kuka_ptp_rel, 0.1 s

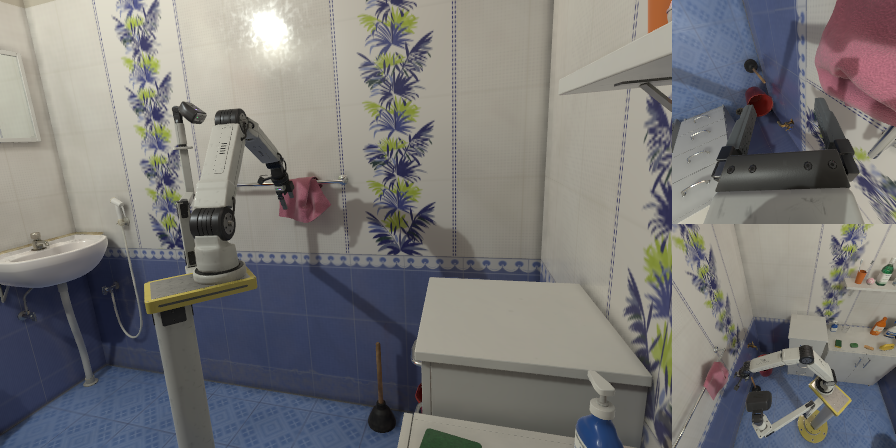R joints -52 30 87 -6 36 101, 478 455 398, 32 31 -89, 63 63 45, 68. Camera -26 -993 625, 43 88 -22, 89 -46 -7

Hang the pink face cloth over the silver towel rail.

END
